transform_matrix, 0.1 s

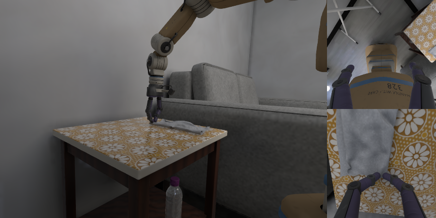R 358 -633 522, 4 -3 -100, 61 79 0, 4, tips 0 -10 146, 0 10 146. L 284 -10 919, 0 0 -100, 0 -100 0, 126, tips 0 75 146, 0 -74 147. Camera 386 98 650, -9 -99 -11, -100 9 3
right matrix: -0.788 0.614 0.038 0.358 0.613 0.789 -0.032 -0.633 -0.050 -0.001 -0.999 0.522; gripper: 0.004; thumb: 0.000 -0.010 0.146; index: 0.000 0.010 0.146
left matrix: 1.000 0.000 -0.003 0.284 0.000 -1.000 0.000 -0.010 -0.003 0.000 -1.000 0.919; gripper: 0.126; thumb: 0.000 0.075 0.146; index: 0.000 -0.074 0.147

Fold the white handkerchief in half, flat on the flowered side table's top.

right matrix: -0.788 0.614 0.039 0.357 0.613 0.789 -0.032 -0.634 -0.051 -0.001 -0.999 0.518; thumb: 0.000 -0.010 0.145
left matrix: 1.000 0.000 -0.004 0.284 0.000 -1.000 0.000 -0.010 -0.004 0.000 -1.000 0.919
